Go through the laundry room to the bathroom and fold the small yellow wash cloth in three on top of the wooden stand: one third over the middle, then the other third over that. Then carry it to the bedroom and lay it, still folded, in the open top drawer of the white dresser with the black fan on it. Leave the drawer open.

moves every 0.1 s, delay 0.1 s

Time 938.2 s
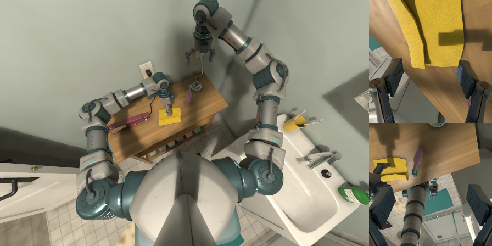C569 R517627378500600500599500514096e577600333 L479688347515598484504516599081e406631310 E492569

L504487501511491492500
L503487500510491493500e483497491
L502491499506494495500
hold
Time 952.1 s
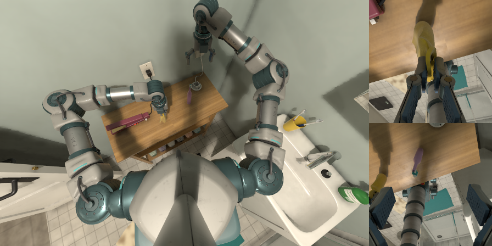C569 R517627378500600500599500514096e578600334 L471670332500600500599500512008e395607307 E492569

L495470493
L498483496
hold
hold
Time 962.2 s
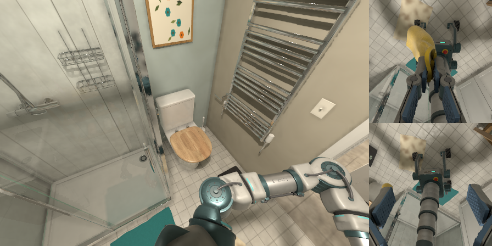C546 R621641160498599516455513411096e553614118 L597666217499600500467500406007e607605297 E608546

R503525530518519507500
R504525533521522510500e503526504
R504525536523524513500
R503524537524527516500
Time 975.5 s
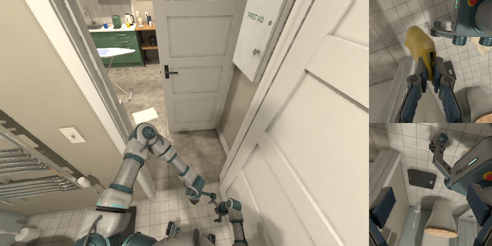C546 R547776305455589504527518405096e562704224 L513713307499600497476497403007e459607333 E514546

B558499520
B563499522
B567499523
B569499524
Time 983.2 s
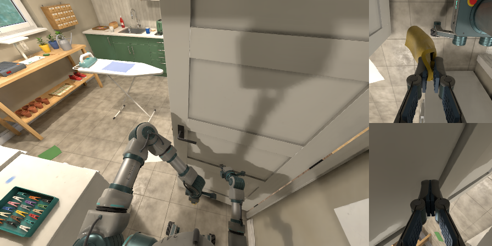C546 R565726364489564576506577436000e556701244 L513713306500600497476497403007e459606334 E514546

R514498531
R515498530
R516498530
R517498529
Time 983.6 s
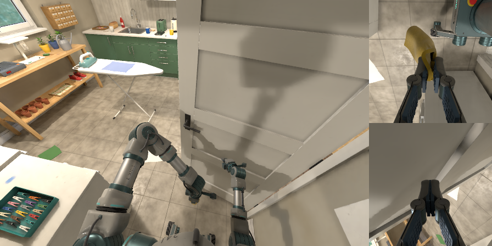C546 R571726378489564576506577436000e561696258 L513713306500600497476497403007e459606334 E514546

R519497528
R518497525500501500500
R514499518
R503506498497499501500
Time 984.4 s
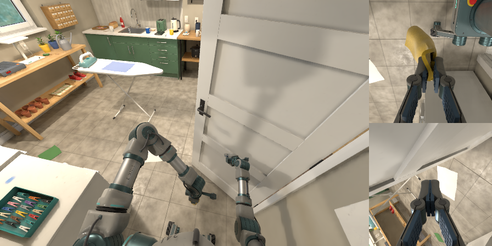C546 R577731384485569571507572431000e568690267 L513713306500600497476497403007e459606334 E514546

R482523457489494504500
R482523457489494503500
R483523457490495503500
R483523458490495503500
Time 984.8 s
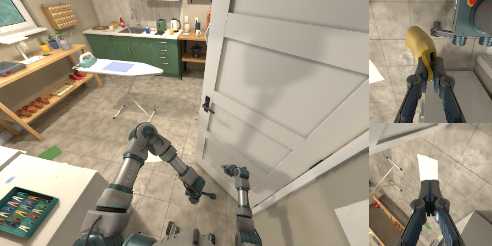C546 R570741366477578558510561422000e567696256 L513713306500600497476497403007e459606334 E514546

R483523458489494503500
R483523458489494504500
R483523457490494504500
R483523457490494503500
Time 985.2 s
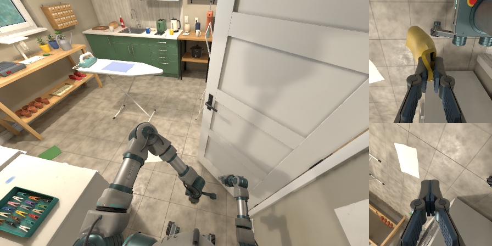C546 R564751349470584544513550414000e566700246 L513713306500600497476497403007e459606334 E514546

R483522457490495503500
R483522457489495503500
R483522458489495503500
R483522458490495503500
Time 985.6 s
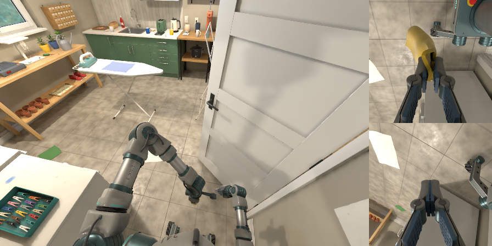C546 R557761331463588529518537409000e564703237 L513713306500600497476497403007e459606334 E514546

R484522458490494503500
R485521460490494503500
R486518463491495503500
R488514471493497502500
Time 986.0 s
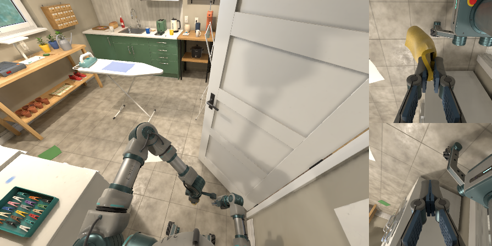C546 R550771314458590513524525406000e563704229 L513713306500600497476497403007e459606334 E514546

R492509481495498501500
R496504490
hold
R500499499
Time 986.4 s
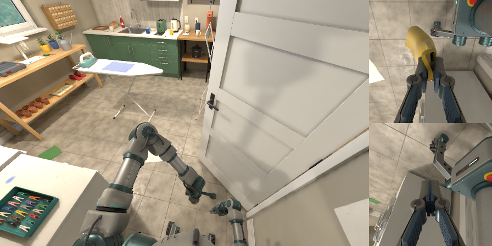C546 R547776304455589504527518405000e562704226 L513713306500600497476497403007e459606334 E514546

hold
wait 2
B502501501
B508503503
B516505505
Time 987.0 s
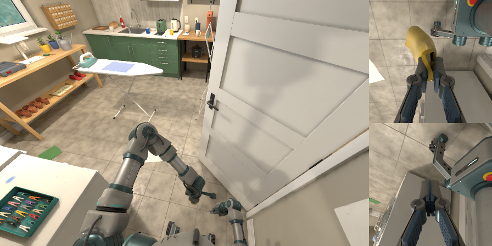C546 R547776305455589504527518405000e562704226 L513713306499600497476497403007e458606335 E514546

B525508508
B533512511
B541515514
B547517516
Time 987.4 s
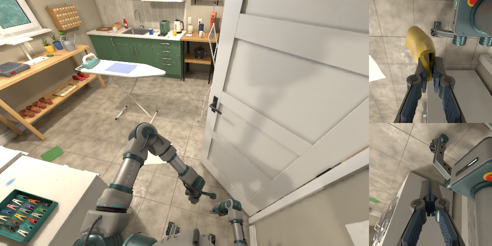C546 R546776305455589505527518405000e560704227 L512713307499600497476497403007e457606336 E514546

B553519518
B558521520
B562522521
B565523522
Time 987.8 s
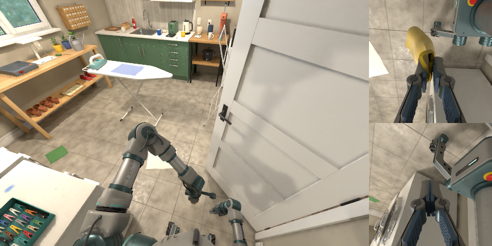C546 R546776305455589504527518405000e561704227 L513713307500600497476497403007e457606335 E514546

B567524523
B567524523
B566524523
R499498499 B564523522
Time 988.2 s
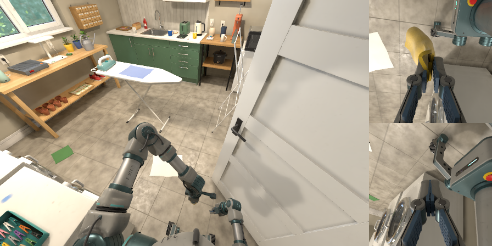C546 R546776304455589504527518405000e561704226 L513713306499600497476497403007e458606334 E514546

B561522521
B556520519
B551518517
B546516516
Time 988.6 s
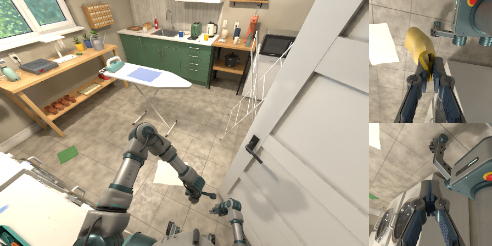C546 R547776304455589504527518405000e562704225 L513713305500600497476497403007e459606334 E514546

B539514513
B531511510
B523508508
B514505505
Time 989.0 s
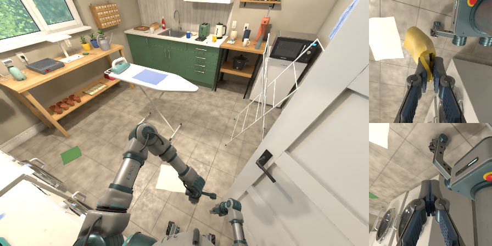C546 R547776303456589504527518405000e562704226 L514713305500600497476497403007e459606334 E514546

R500498498500500501500 B506502502
B506502500
B512505497
B521509494
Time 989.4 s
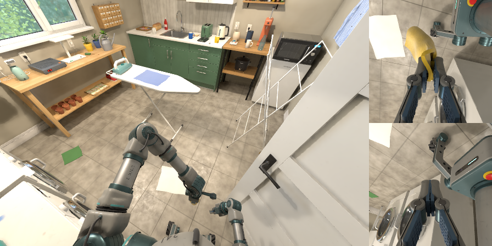C546 R547776304455589504527518405000e563704226 L514713306500600497476497403007e459606335 E514546

B530513493
B539516491
R498499501 B547519489
B553521488
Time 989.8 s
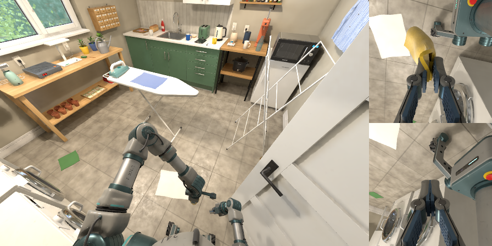C546 R545776305455589504527518405000e560704227 L512713307499600497476497403007e457606336 E514546

B558522487
B562523486
B564524485
B565525485
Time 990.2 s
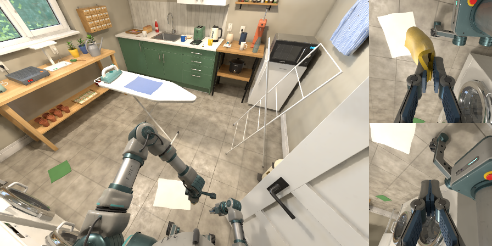C546 R547776305455589504527518405000e562704227 L513713306500600497476497403007e458606335 E514546

B565525485
B563524485
B559523486
B555522488
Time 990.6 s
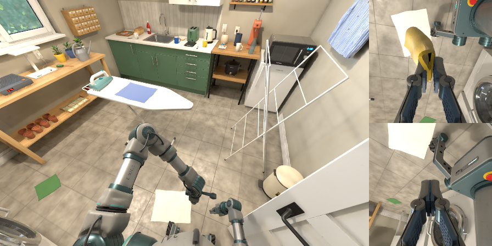C546 R547776304455589504527518405000e562704226 L513713306500600497476497403007e459606334 E514546

B549520489
B543517490
B535514492
B526510494
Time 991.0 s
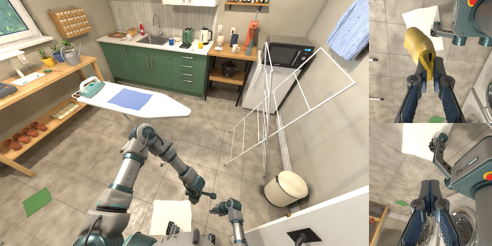C546 R547776304455589504527517405000e563704225 L514713305500600497476497403007e459606333 E514546

B517507496
B508503498
B503502497
B502504491
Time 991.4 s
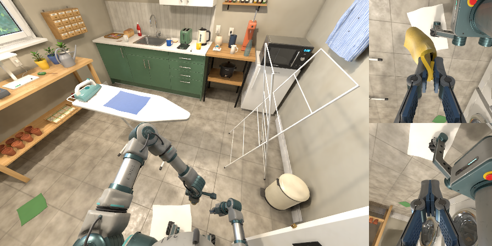C546 R547776303455589504527517405000e563704225 L514713305500600497476497403007e460606333 E514546

L501499499500501500500 B504508483
B506512475
L497499501 B509516467
B511519459
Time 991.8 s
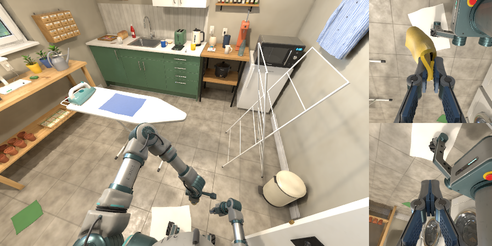C546 R546776305454589504527518405000e561704227 L513713306499600497476497403007e457607335 E514546

B514522452
B516525446
B517527440
B519529435
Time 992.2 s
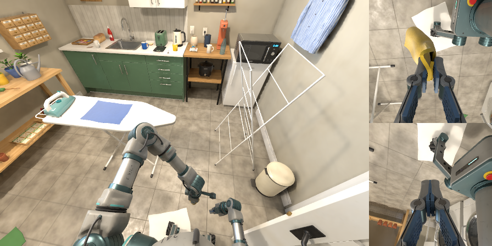C546 R546776305455589504527518405000e561704227 L512713307500600497476497403007e457606335 E514546

B521531430
B522533425
B523535422
B524537420
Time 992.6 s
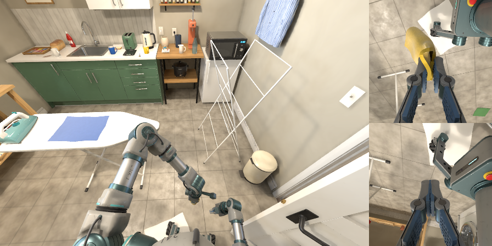C546 R546776305455589504527518405000e562704227 L513713306500600497476497403007e458606335 E514546

B525537417
B526537416
B526538416
B525538417
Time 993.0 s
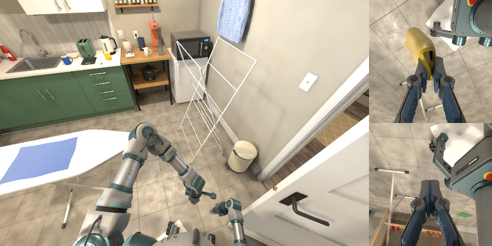C546 R547776305455589504527518405000e562704227 L513713306500600497476497403007e459606335 E514546

B525537417
B525536418
B523535422
B522534425
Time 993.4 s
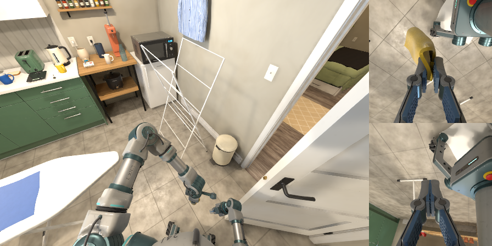C546 R547776305455589504527518405000e563704226 L514713306500600497476497403007e459606335 E514546

B521532429
B520530434
B518528440
B516525445
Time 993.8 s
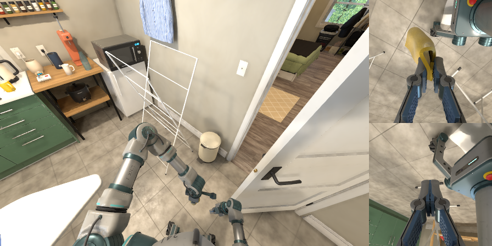C546 R547776304455589504527518405000e563704226 L514713306500600497476497403007e459606334 E514546

B514522451
B512519459
B510516466
B507512473
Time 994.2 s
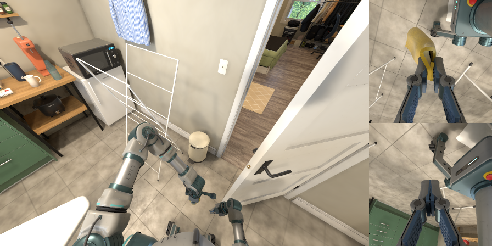C546 R547776304455589504527518405000e563704226 L514713306500600497476497403007e459606334 E514546

B505508481
B503505489
hold
hold
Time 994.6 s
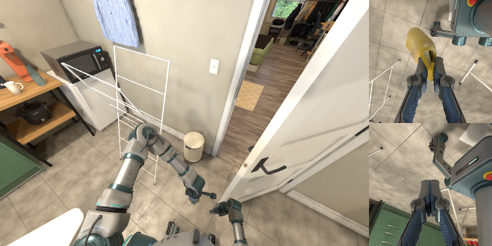C546 R547776304455589504527518405000e563704226 L514713306500600497476497403007e459606334 E514546

hold
hold
hold
hold
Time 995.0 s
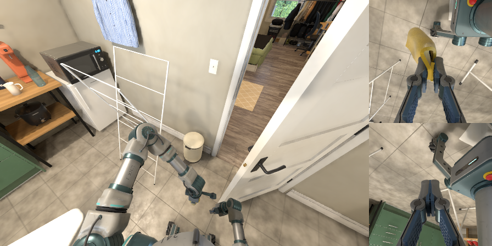C546 R547776304455589504527518405000e562704226 L513713306500600497476497403007e459606334 E514546

hold
hold
E488500
E461500
E427500
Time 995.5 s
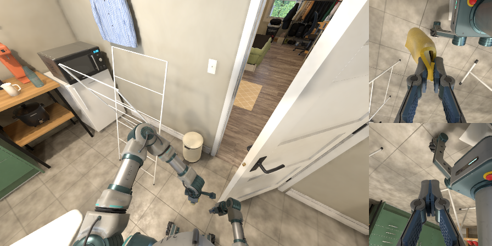C546 R545776306455589503529518406000e562704228 L511713306500600497478497402007e456606333 E513546

E398500
E384500
E389500
E413500
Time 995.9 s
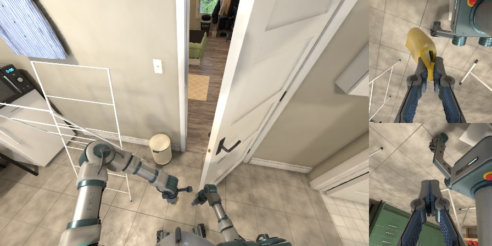C546 R505776318458589482569518430000e556704256 L475713303501600497525497403007e414606302 E485546

hold
hold
hold
hold
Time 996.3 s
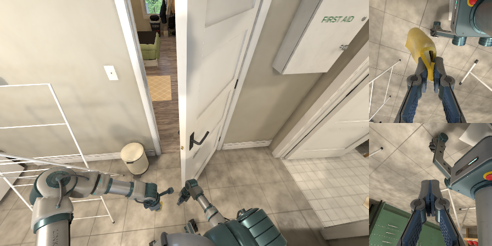C546 R490776317462589475580518443000e551704266 L463713298502600497542497409007e402606286 E475546

hold
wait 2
R499490507509498498500
R498482514519496496500
R497477517524496495500
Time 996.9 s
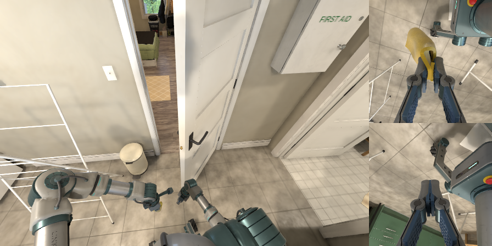C546 R490773319465592482582521446000e551704265 L463713297502600497542497409007e402606285 E475546

R497477517524496495500
R497477518524495495500
R497477518524495495500
R497476518524495495500
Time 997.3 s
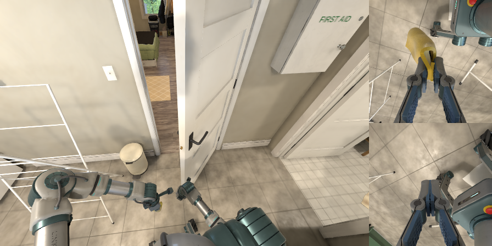C546 R488764328472595513587531462000e555704260 L463713298502600497542497409007e402606285 E475546

R497476518524495495500
R497476518524496495500
R497476518525496496500
R497476518525495496500
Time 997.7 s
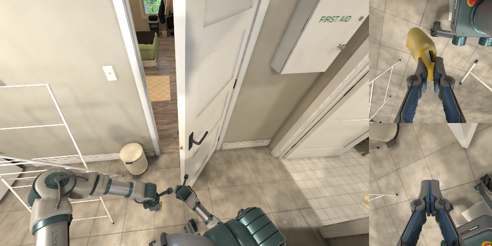C546 R487754336477587544592535480000e557704257 L463713298502600497542497409007e402606285 E475546

R497476518524495495500
R497475517524496495500
R497475517525496495500e502500498
R496475517525495495500
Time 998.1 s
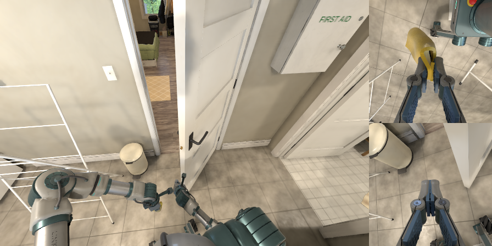C546 R486743345478564573595531501000e559703254 L463713298502600497542497409007e402606285 E475546

R497476518524495495500
R497478519524496495500
R496481521522496496500
R494486528513497498500
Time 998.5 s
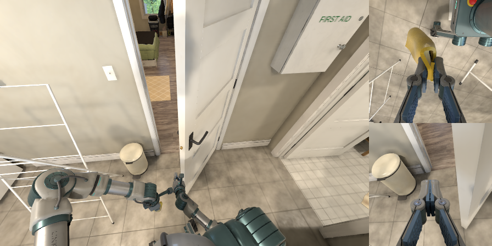C546 R484735352477541588596522515000e559703254 L463713298502600497542497409007e402606285 E475546

R493491535
R493494539501500500500
R495497537e490499534
R506498527
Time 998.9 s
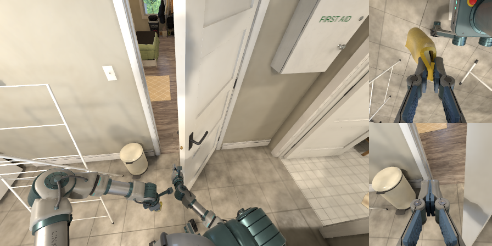C546 R481732367476534591596520518000e554704263 L463713298502600497542497409007e402606285 E475546

R517498516
R524498506
R527498499
R532499492
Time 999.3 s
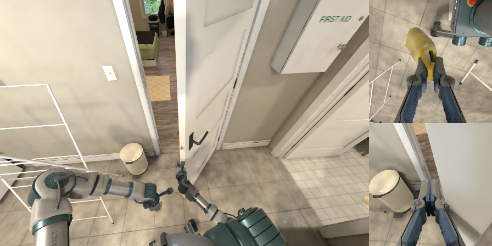C546 R487732373475534591596520519000e558703269 L463713298502600497542497409007e402606285 E475546

R538499489
R540499488e533494488
R540499488e534492488
R540500488e533491486
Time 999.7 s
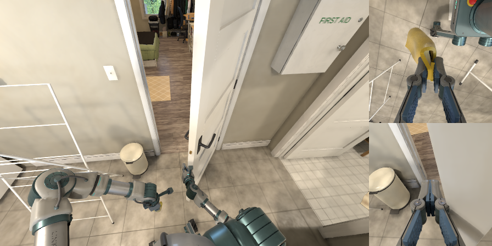C546 R502732366476534591596520518000e570702263 L464713298502600497542497409007e404606286 E475546

R540500489e531490486
R540500489
R540500490
R540500491
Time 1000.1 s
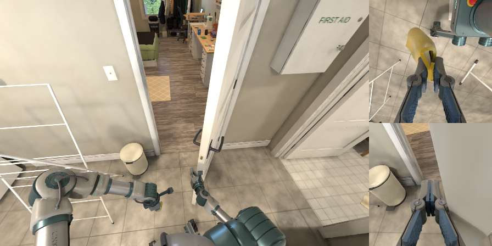C546 R516732358477534591596520517000e582698254 L464713298502600497542497409007e403606287 E475546

R540500490
R539500489e526483485
R538500488
R537500487
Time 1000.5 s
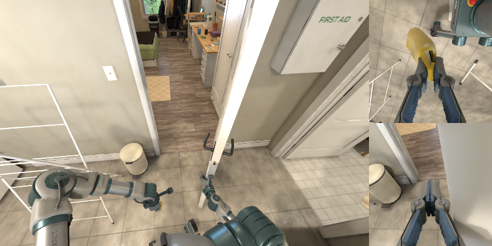C546 R531732352476534591596520518000e592692245 L463713298502600497542497409007e403607286 E475546

R537499486
R537499486
R536499487
R536499488
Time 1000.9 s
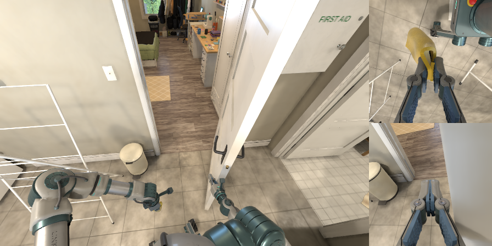C546 R546732346476534591596520518000e598685235 L462713298502600497542497409007e402607285 E475546

R537499489
R537499489
R537499490
R537498491
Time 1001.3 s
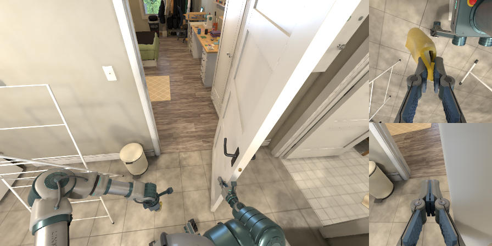C546 R562732342476534591596520518000e597680224 L462713298502600497542497409007e402607285 E475546

R537498492e486500485
R538498493e488502490
R538499494e492502494
R538499495e496501498
